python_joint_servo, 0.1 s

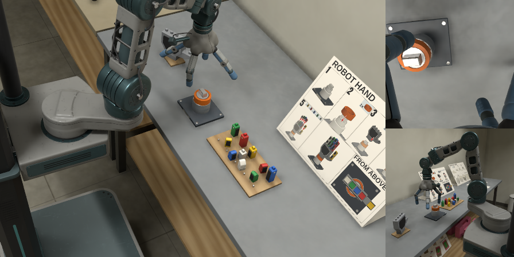R joints 25 -47 5 118 0 57 -21, 507 49 981, 1 0 -100, 73 68 1, 126, tips 0 -72 157, 124 0 138, 0 73 157, -124 0 138. Torso joints 595. Base. Camera -135 -1031 2044, 35 58 -73, 90 -43 9
arm.servo_j([0.444, -0.828, 0.082, 2.052, 0.001, 1.000, -0.371])
arm.gripper.move(0.126)
arm.move_thumb(0.000, -0.072, 0.157)
arm.move_index(0.124, 0.000, 0.138)
arm.move_middle(0.000, 0.073, 0.157)
arm.move_ring(-0.124, 0.000, 0.138)
torso.move(0.595)
base.move(0.000, 0.000, 0.000)

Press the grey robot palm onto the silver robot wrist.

arm.servo_j([0.305, -0.823, 0.138, 1.938, 0.006, 1.065, -0.162])
arm.gripper.move(0.104)
arm.move_thumb(0.000, -0.060, 0.157)
arm.move_middle(0.000, 0.061, 0.157)
